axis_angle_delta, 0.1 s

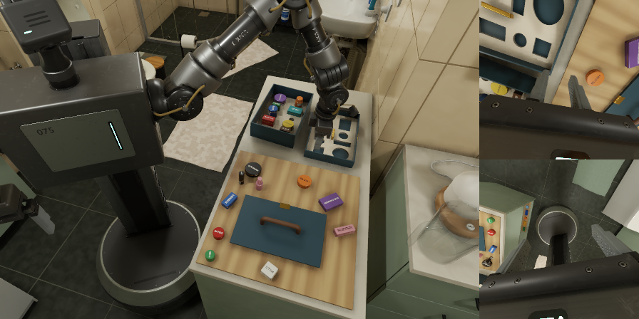R 371 -109 330, 0 0 -100, 0 -100 0, 110. L 129 682 111, -1 0 -100, 89 -45 -1, 35. Camera 741 224 868, -62 18 -77, 28 96 0

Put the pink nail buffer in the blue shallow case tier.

right position: 0.0 0.0 0.0; rotation: 0.26 0.83 -0.49 0.1
left position: 5.3 1.1 0.2; rotation: 0.08 -0.15 0.99 4.1
